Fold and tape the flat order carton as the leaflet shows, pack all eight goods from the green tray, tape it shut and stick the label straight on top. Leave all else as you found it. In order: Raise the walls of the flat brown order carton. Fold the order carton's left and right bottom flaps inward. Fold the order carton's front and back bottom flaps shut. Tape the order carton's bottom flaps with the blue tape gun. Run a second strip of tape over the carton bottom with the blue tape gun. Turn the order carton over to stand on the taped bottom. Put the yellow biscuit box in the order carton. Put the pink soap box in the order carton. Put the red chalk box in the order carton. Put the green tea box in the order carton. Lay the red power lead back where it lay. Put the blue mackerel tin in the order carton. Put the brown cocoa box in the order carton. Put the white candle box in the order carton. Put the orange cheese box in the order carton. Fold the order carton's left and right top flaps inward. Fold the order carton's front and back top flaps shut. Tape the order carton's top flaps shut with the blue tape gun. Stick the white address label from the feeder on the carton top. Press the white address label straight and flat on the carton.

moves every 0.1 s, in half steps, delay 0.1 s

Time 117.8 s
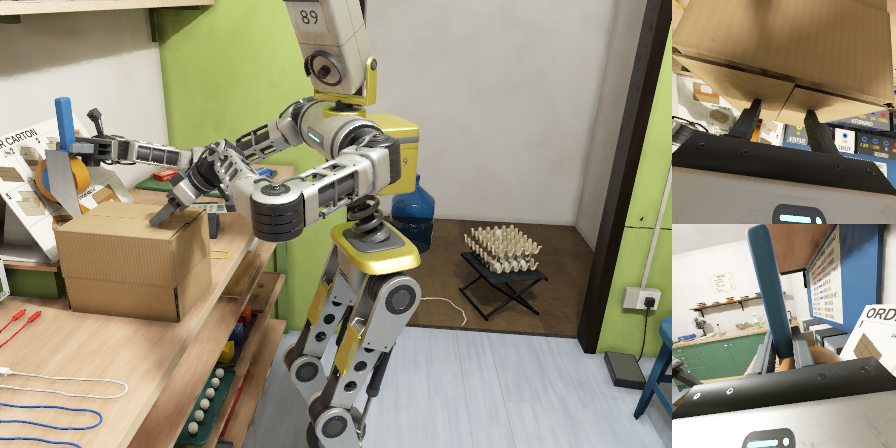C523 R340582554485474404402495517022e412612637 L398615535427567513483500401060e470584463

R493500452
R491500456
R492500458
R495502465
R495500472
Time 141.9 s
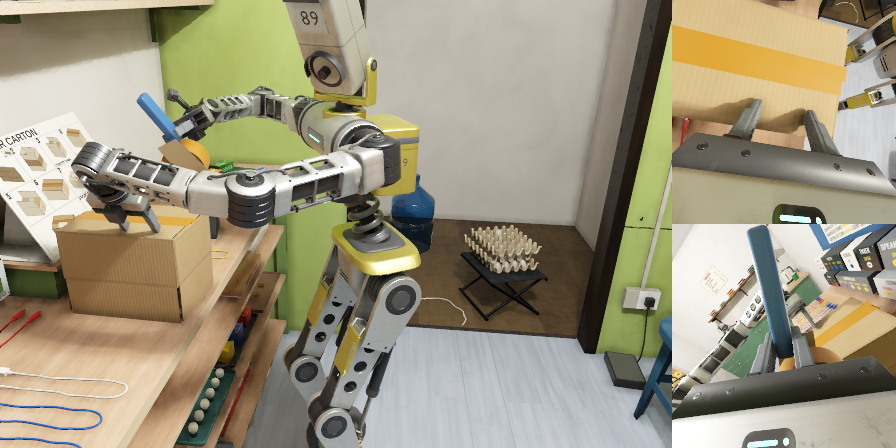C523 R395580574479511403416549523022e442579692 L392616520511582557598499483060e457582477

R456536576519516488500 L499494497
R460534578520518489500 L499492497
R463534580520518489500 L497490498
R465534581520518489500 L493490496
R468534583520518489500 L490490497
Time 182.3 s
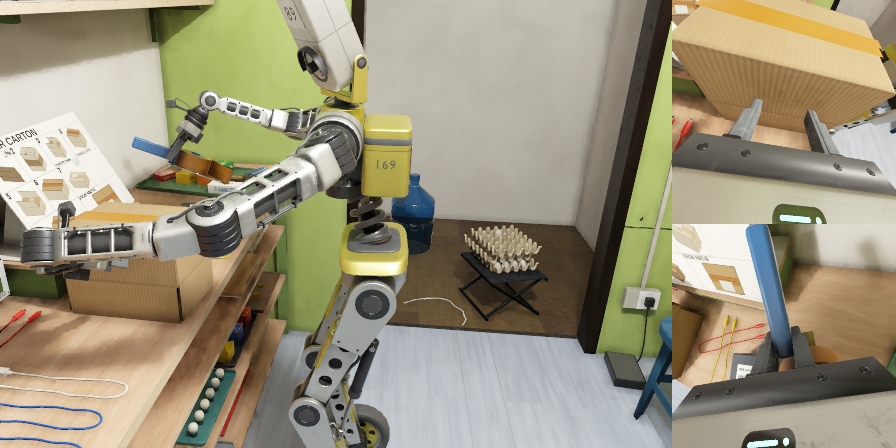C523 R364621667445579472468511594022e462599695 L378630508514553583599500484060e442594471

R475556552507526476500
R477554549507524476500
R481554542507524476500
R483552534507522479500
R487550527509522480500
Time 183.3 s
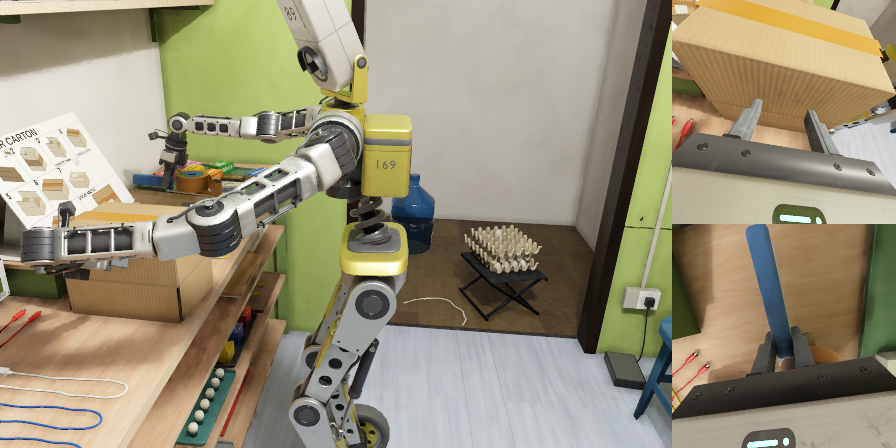C523 R355649687472596501511502599022e443597677 L378630508514554583599500484060e442594471

R503556499
R503550499
R501528498
hold
hold
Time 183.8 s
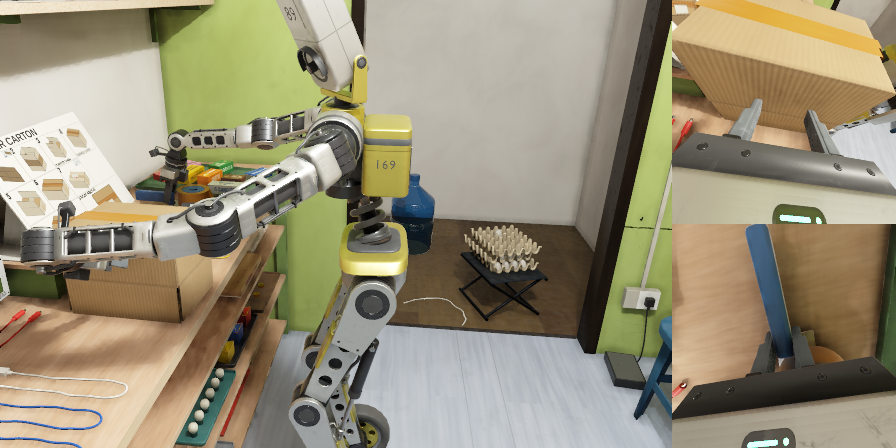C523 R355663688473596503513501599022e441601672 L378630508514553583599500484060e442594471

hold
R501496498502500497500
hold
R501500498
R503504502499500497500
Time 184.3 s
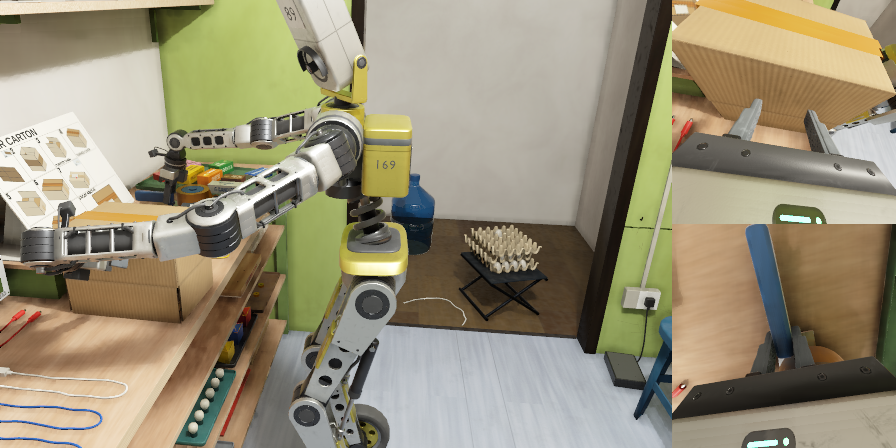C523 R355663687474596504513500599022e440600671 L378630508514553583599500484060e442594471

R502506501
R500504500
R501504498
R503504499
R503506499
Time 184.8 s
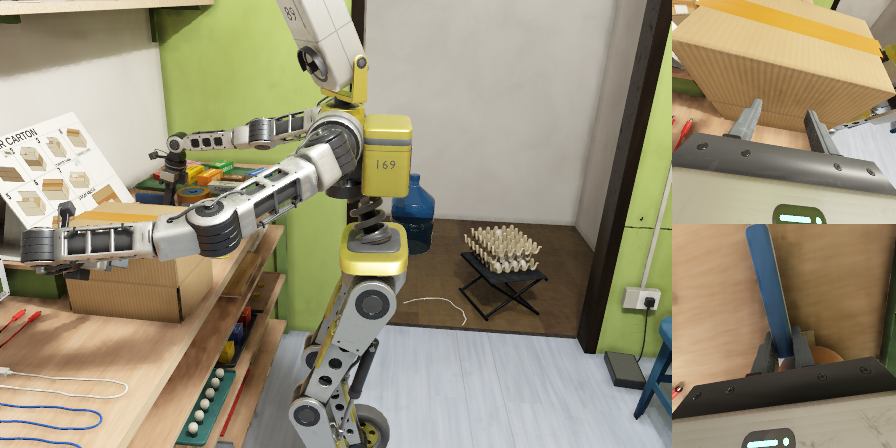C523 R355665687474597503512500599022e439600670 L378630508514553583599500484060e442594471

R502506501
R500498500
hold
hold
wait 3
R503500499500500500528
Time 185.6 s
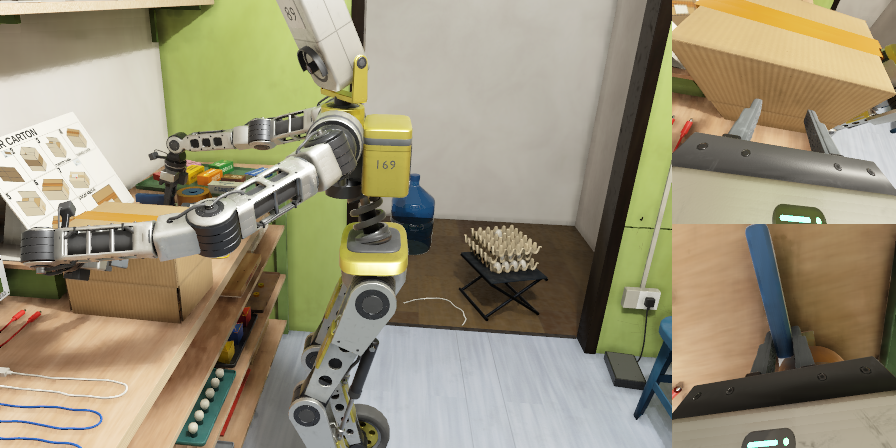C523 R355665687475597503513500599022e439600669 L378630508514553583599500484060e442594471

hold
hold
hold
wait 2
R500496500
R504482500
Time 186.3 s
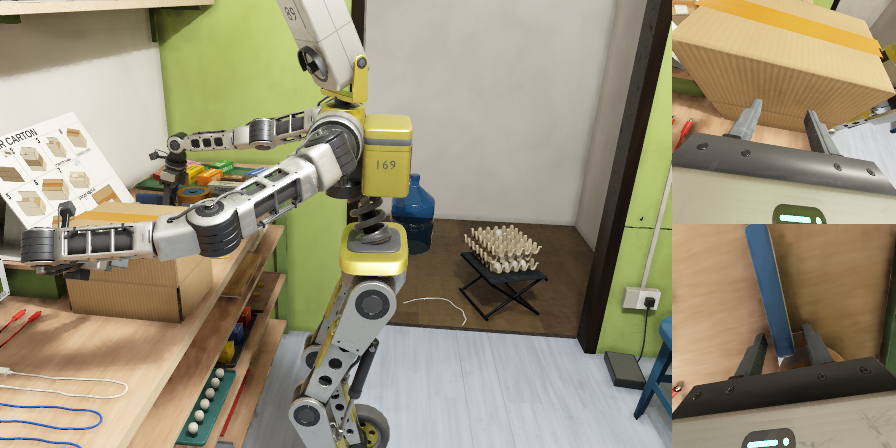C523 R356665687475597503512500599050e439600670 L378630508514553583599500484060e442594471

R509464501
R512456500
R512454500
R513452498
R514454496
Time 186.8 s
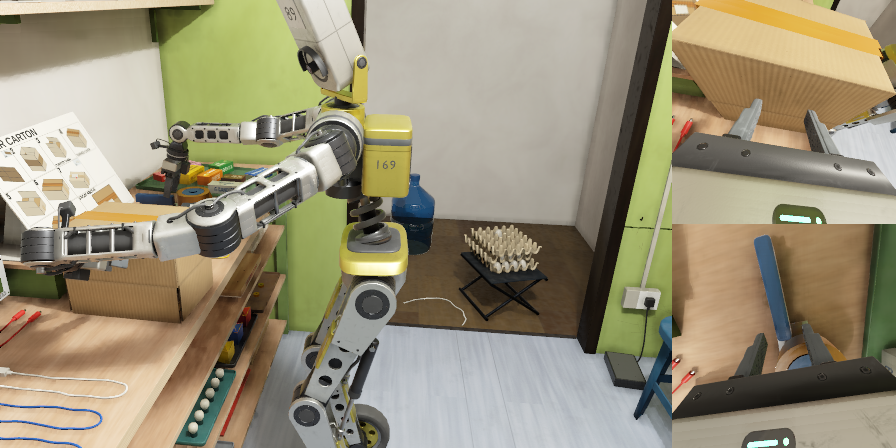C523 R359653687475597503513500599050e445600678 L378630508514553583599500484060e442594471

R508472498
hold
hold
hold
R506478494499498502540 L500500500500500500530
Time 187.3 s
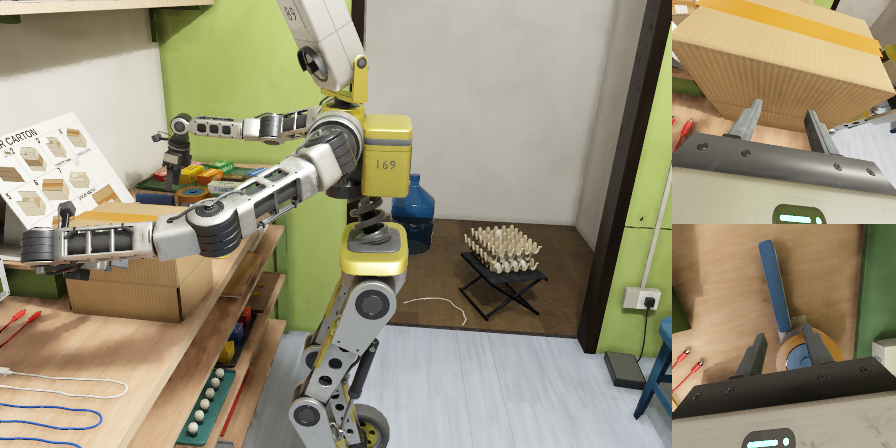C523 R360650687475597503513500599050e446599680 L378630508514553583599500484060e442594471

R511456485499496502500
R511444472497490505500
R506442457493484508500
R504444445492478509500
R503448435491474511500
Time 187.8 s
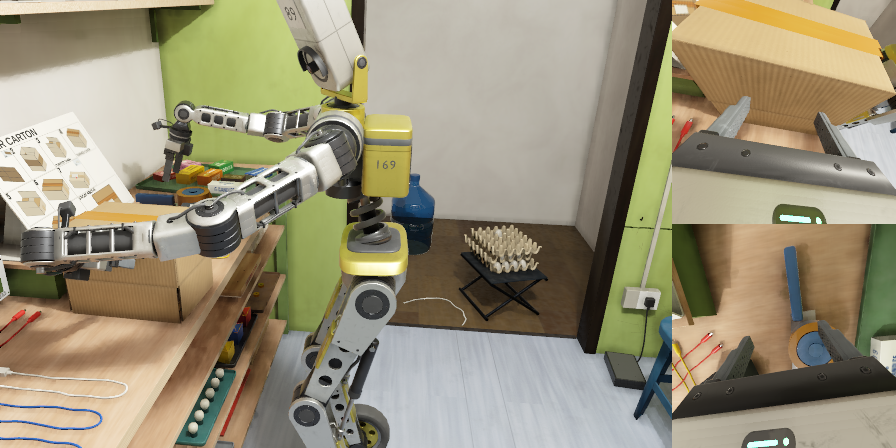C523 R362635677469595496500504600090e449598685 L378630508514553583599500484090e442594471

R503456430491472511500e508496509
R506464430491472511500
R510472427491474511500
R514480427490476510500
R518484425490474510500
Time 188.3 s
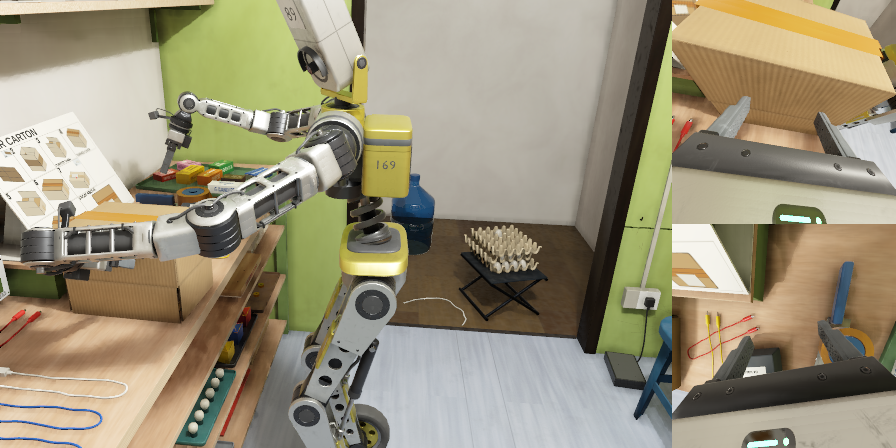C523 R364626658462590480475511596090e452599686 L378630508514553583599500484090e442594471

R521482424490474513500
R523484421490472513500
R524484419490472513500
R523486416490472513500
R524486414489472512500
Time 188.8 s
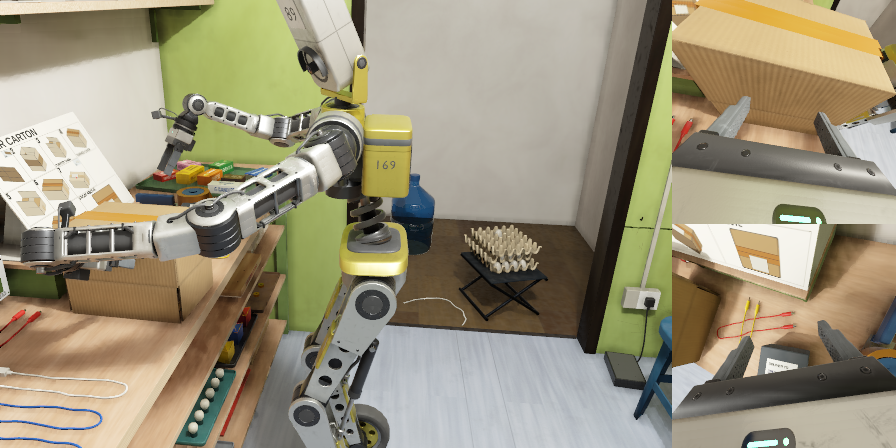C523 R369622638459584464452514587090e453602686 L378630508514553583599500484090e442594471

R527490414489470512500
R528490415490470513500
R526492418490472513500
R524492419490474513500
R522496422491474511500e490512481
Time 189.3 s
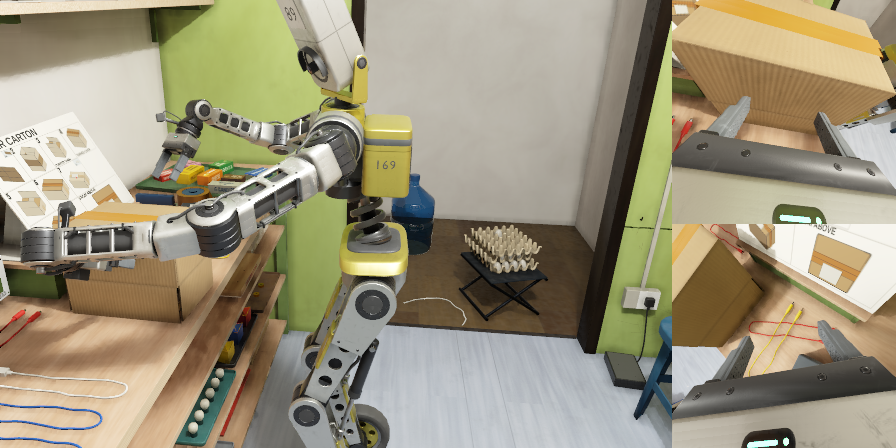C523 R377619613462573444427514567090e452608681 L378630508514553583599500484090e442594471

R522498425491472511500
R522502430490472513500
R524508431489470512500
R524512433489470512500
R523516435489470515500
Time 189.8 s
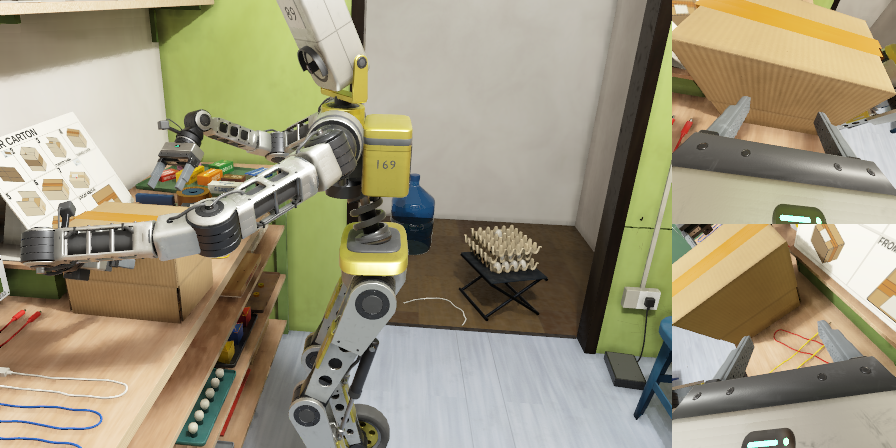C523 R383620593472564428410510543090e450613675 L378630508514553583599500484090e442594471

R522520437489470515500
R520522440490472513500
R518524445492478509500 L500504504
R514524448493482508500 L502508508
R509526452496486507500 L502510508
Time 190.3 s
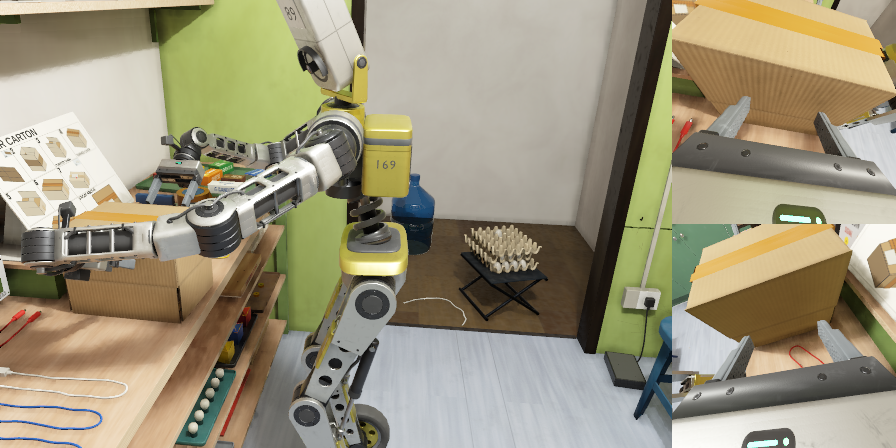C523 R388625578483555419402502522090e449619668 L378630509514553583599500484090e442594471

R504526456497490505500 L502512508
R498524460 L501512510
R496522463 L501510510
R497524466 L502508508
R495522469 L500508507
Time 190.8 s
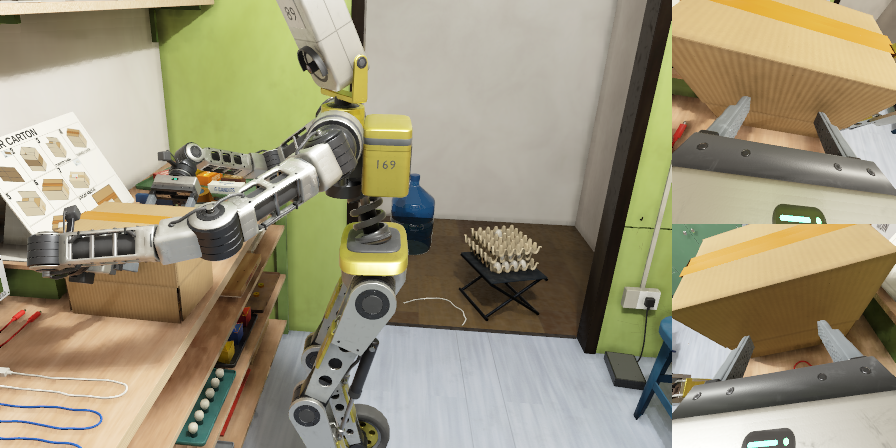C523 R388633566486553417401500516090e447623659 L379634511514553583599500484090e443596471

R496512484 L500506504
R499504495
hold
hold
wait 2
R501500503
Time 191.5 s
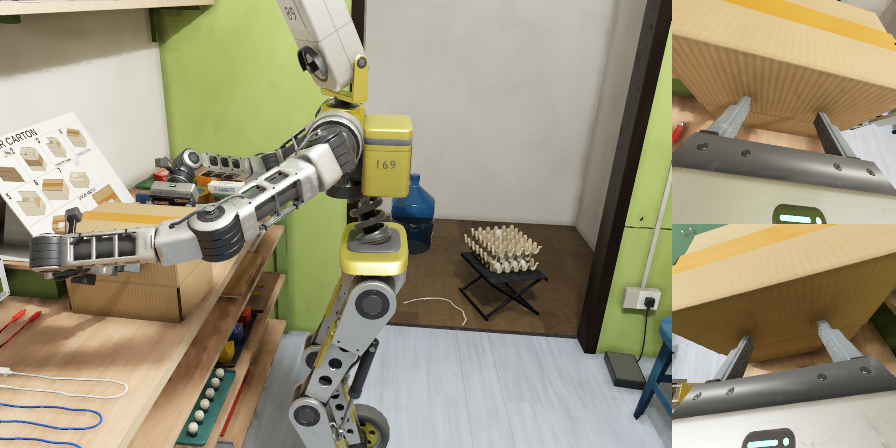C523 R388635564486553417401500516090e447623657 L379634512514553583599500484090e443596471

hold
R502500501
hold
hold
hold
R498500496 L501500503
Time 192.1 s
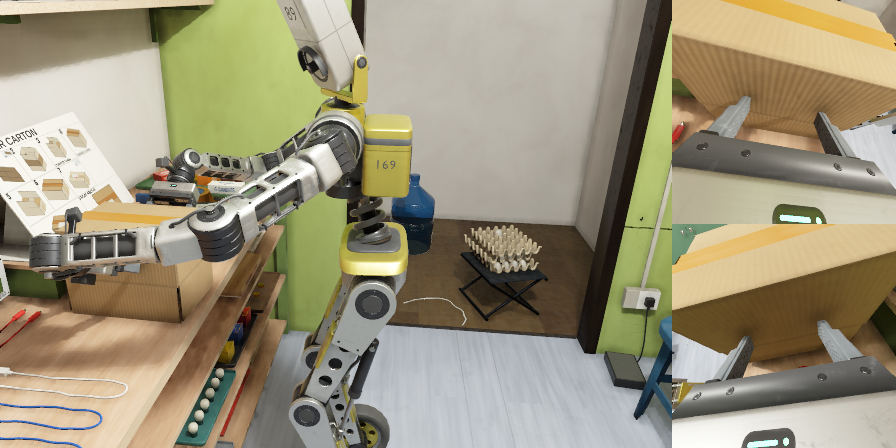C523 R388635564486553417401500516090e447623657 L379634512514553583599500484090e443596471

R494500490 L501500510
R493500484 L503500515
R492500482 L503500515
R494500483498500499500 L503500518
R495500485 L503500518503502499500
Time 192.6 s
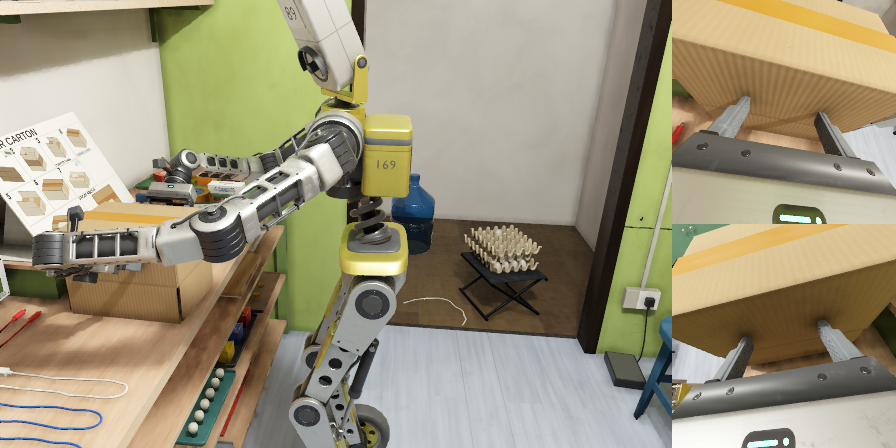C523 R387635562487554417401500515091e446623655 L379634513513554583599500485090e444596471

R497500489 L503500515
R499500490
L502500513
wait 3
R498500492
hold
hold
R499490490 L505492512
R499476490 L504476514
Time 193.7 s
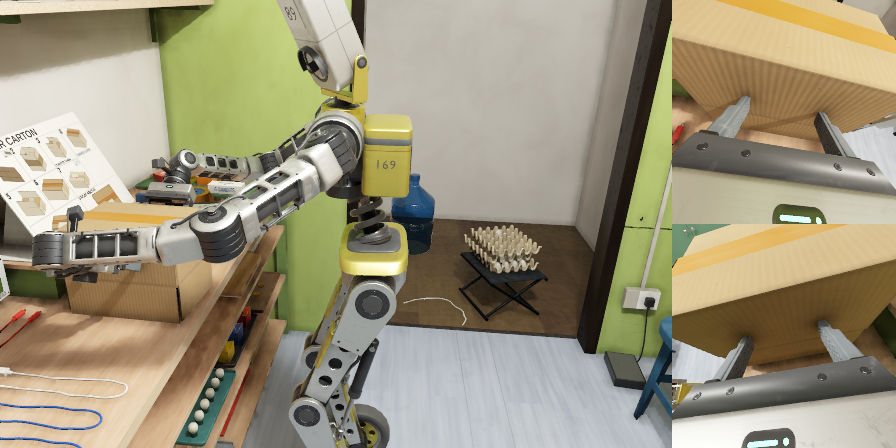C523 R386635562488553416401500515091e446623655 L379634513513554583599500485090e444596470

R498464492498502499500 L504466514
R500462493498502496500 L505464515502502497500
R501464494496500491500 L509468517502502489500
R502466497495500481500 L510470519499500481500
R503468499493500475500 L513472521501500475500
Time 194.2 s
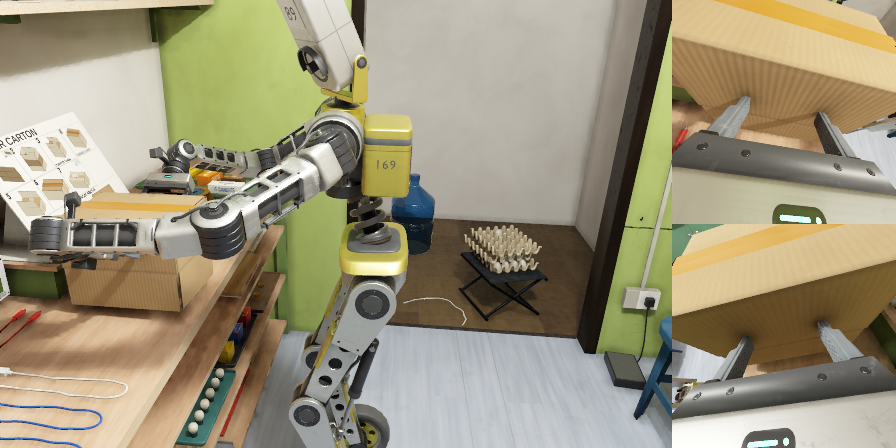C523 R387626563492554416401506514091e443619654 L379626514515554583599494486090e444593470

R505470499492500474500 L517472523502500473500
R507472500493500473500 L519474523503498471500
R506474501493500473500 L521478524503498471500
R506480501491500472500 L522482526504496470500
R508484502489500471500 L523486527504496470500
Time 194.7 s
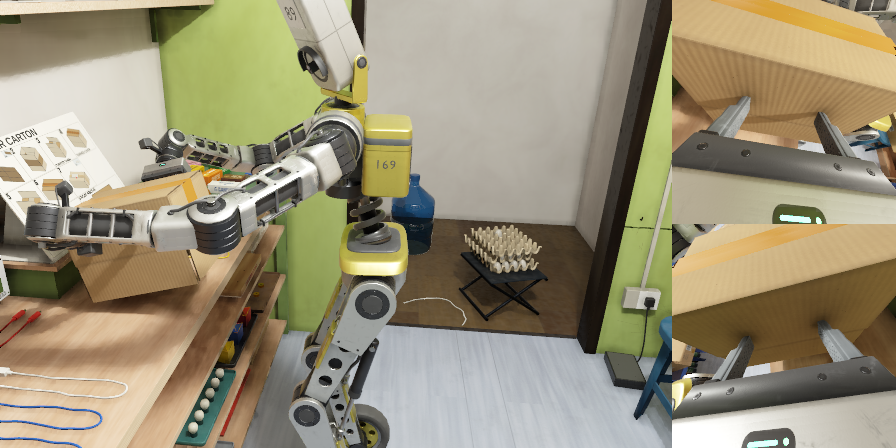C523 R389619565507549413405531509090e440616653 L383619516524549584595469491090e443592470

R511488502491500472500 L524488526505496471500
R511490502491502472500 L524490526508494470500
R511492502490502469500 L526490527509492468500
R512492500490502469500 L526490527509492468500
R513494501492504470500 L526492527511492469500
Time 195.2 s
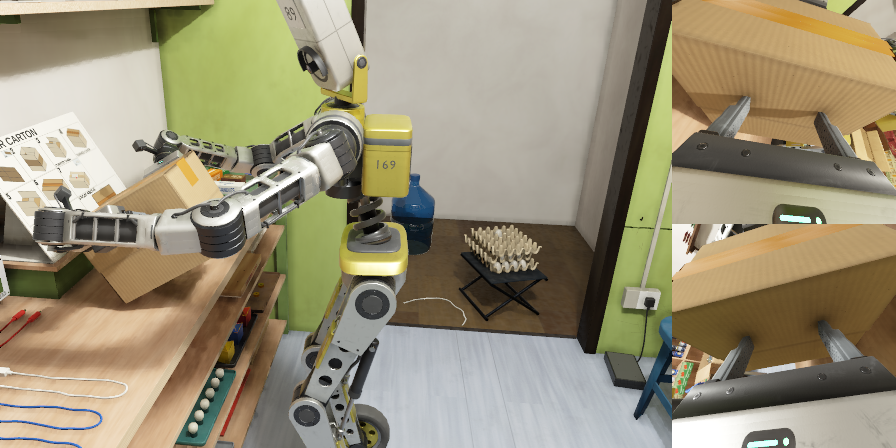C523 R391617569520538410416554504090e441617653 L389617520529539587584446496090e445593468

R513494501493506468500 L526492527511490469500
R512496500491506467500 L526494527512488468500
R513500498491506467500 L524494526512488468500
R513502498493508468500 L523496525512488468500
R514502496493510468500 L523498525512486468500
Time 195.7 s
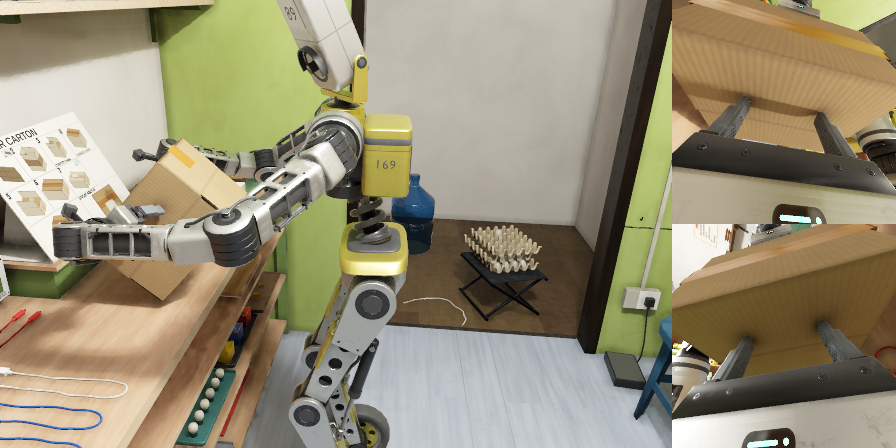C523 R395615572527521406437578499090e444622653 L395616523526523594563422501090e453596463

R514504496494510466500 L524498523512484468500
R512506495496510467500 L521500524512484468500
R512506495497512468500 L519502523511484469500
R513508494498512467500 L518504522512484468500
R511510493498514467500 L517504519510482467500
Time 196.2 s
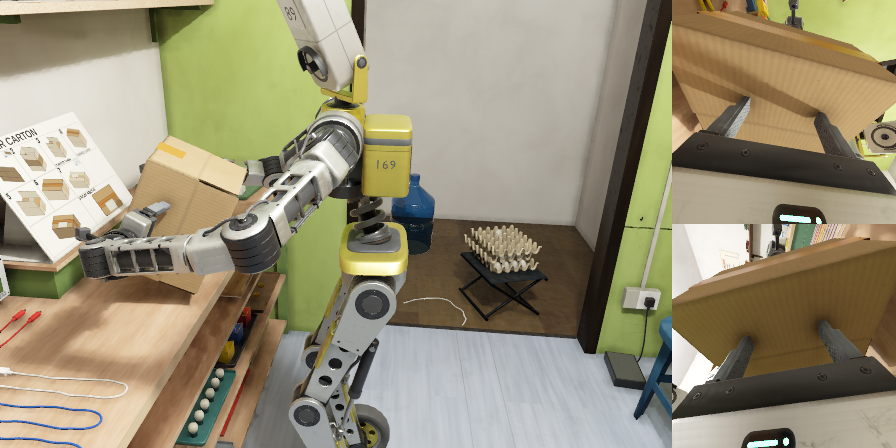C523 R398616574524508403461592498090e450627655 L400616526516510598539408502090e460596459

R509510492498516467500 L515504518507482467500
R510512490501516466500 L512506516507482467500
R510512490503516467500 L509506517507482467500
R509512489503516467500 L508508514506482466500
R509514489503516467500 L506508510505482468500
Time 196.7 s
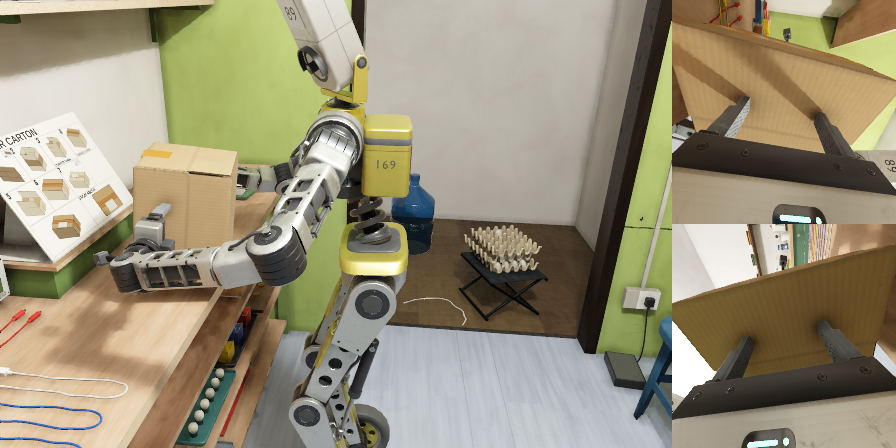C523 R399618575510500400491600499090e458633659 L403619528499501600509400501090e471600456

R504514489506518466500 L504508509503484467500
R503512488506518466500 L500508507503484467500
R504512486507518467500 L499508506500484468500
R505512484507518467500 L497508505500484468500
R505512484507518467500 L497508505498486467500
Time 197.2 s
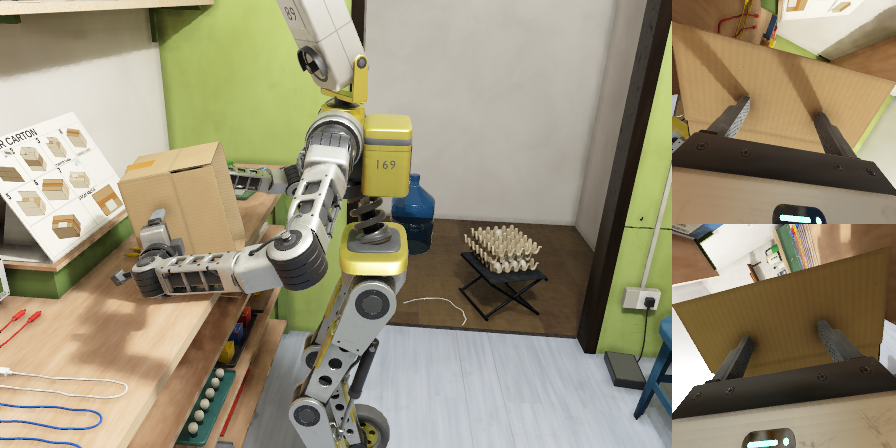C523 R400622574491503400525597500090e466635665 L403622527482504598475403499090e481599454

R503512483509516468500 L495508504497486466500
R501512482509516468500 L494510503496488467500
R502512480509516468500 L493510500496490467500
R503512479510514467500 L491510499494490466500
R502512480510514467500 L491512499493492468500
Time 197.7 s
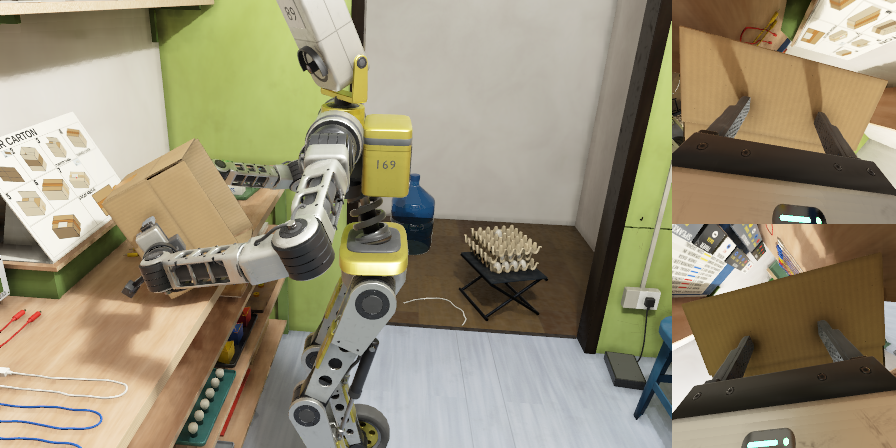C523 R399625573478513403550586501090e466632670 L402624525474514595450414499090e482594452

R501514478509512468500 L492512498493494468500
R500514477509512468500 L490514497493494468500
R500514477509512468500 L489514496493496468500
R500514477509510468500 L489514496493496468500
R500516477509508468500 L489516496492498470500
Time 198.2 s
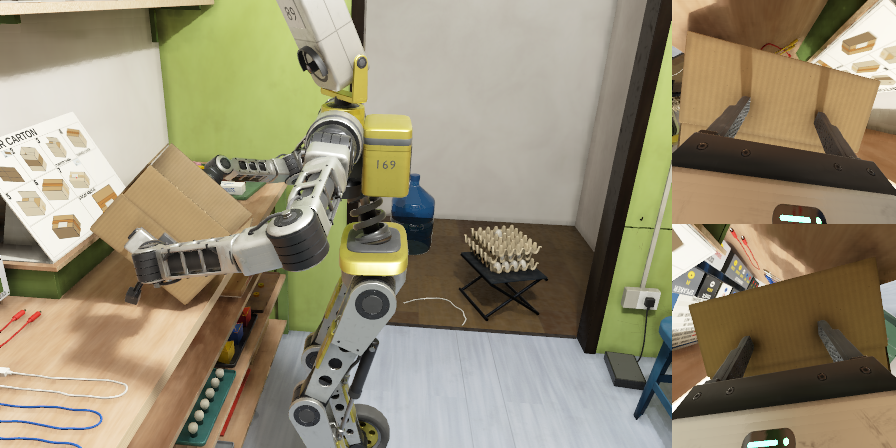C523 R398629570471529409574567498090e462628672 L399628521474530592426433501090e479591452

R500516477506508469500 L488516497494500471500
R500518477506508469500 L488518497494500471500
R500518477506506469500 L488520497494500471500
R498518476504506470500 L488522497494502471500
R498520476502506469500 L488522497495502469500
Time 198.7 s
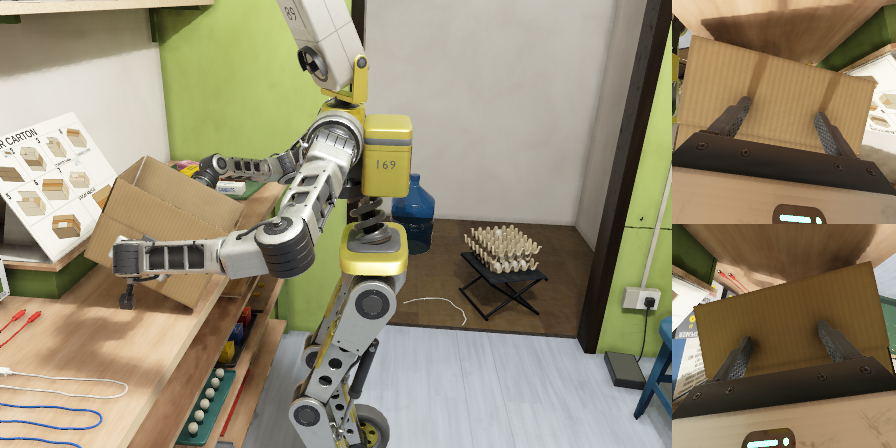C523 R397634566474545414591541494090e456627666 L395633517485545588409459506090e472597455

R500520477502504469500 L489524498496502470500
R500520477501504470500 L488524500495502472500
R499522478500504472500 L490526501495504472500
R499524478497502473500 L490526501497504473500
R499524478496502475500 L492528502498502476500
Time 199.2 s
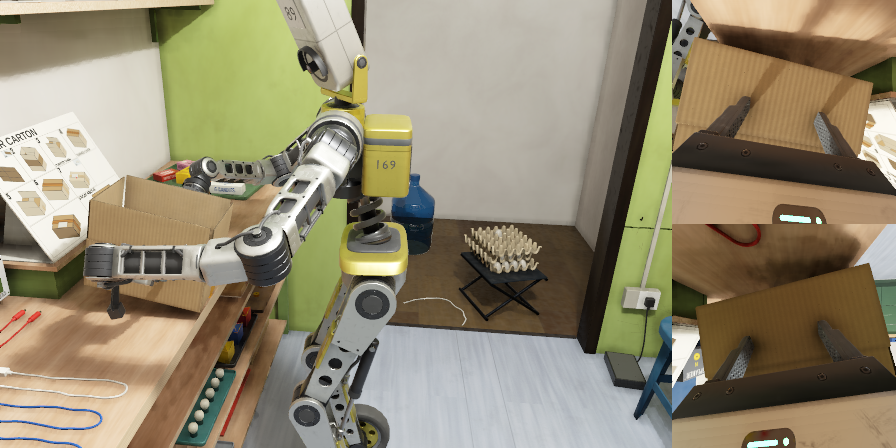C523 R396640563482552416598518490090e452627662 L392639514499552585402483510090e463602460

R499522481497502477500 L493526505497502477500
R500522484497502482500 L496526507500502484500
R502524485 L498530511502502492500
R503520488 L500524512
R503508488
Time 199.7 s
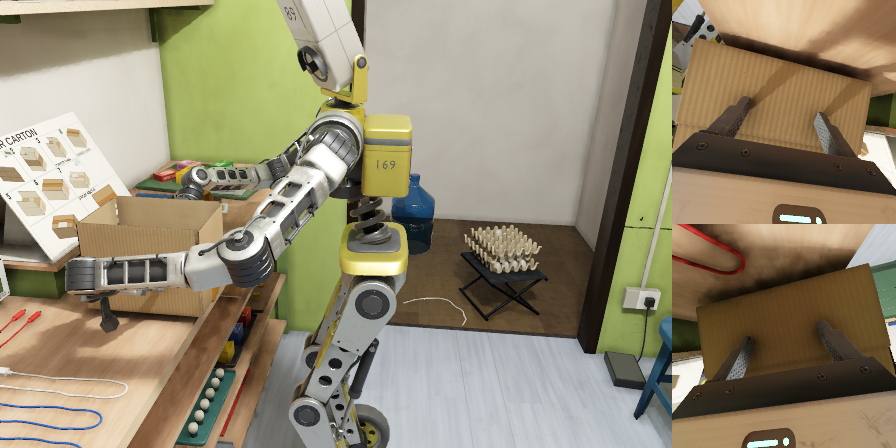C523 R395647561490553416599500488090e452628657 L390646512510553584401500512090e456606465

hold
hold
hold
R503502490 L500506512
R503506490 L500510512
R503508490 L500512512
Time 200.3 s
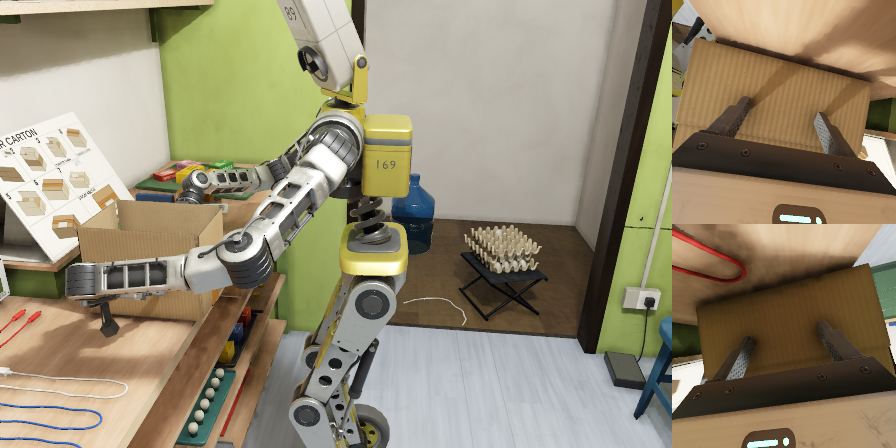C523 R395649561490553416599500488090e452629657 L390648512510553584401500512090e456606466

R502506489 L501510510
R502506489 L501508510
R502508492 L500508512
R502510492 L500508512
hold
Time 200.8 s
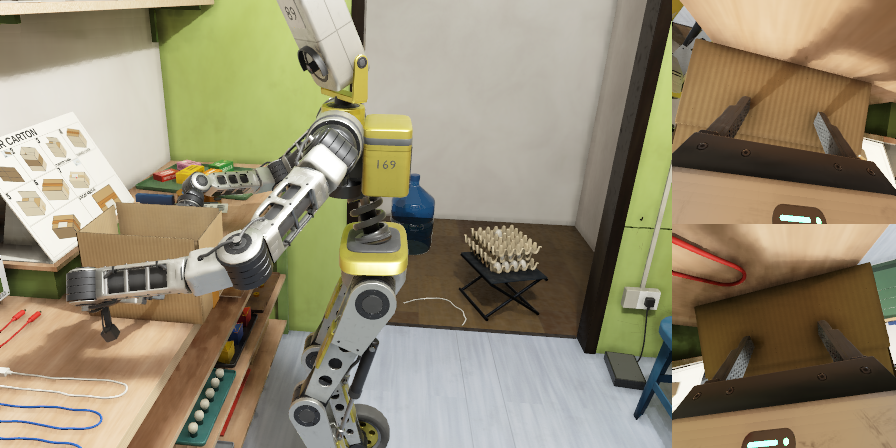C523 R395650561490552415599500488090e453629657 L390650512510553584401500512090e455607467

R501510494 L500506512500500500500
hold
hold
hold
R505500515503500499490 L499502495
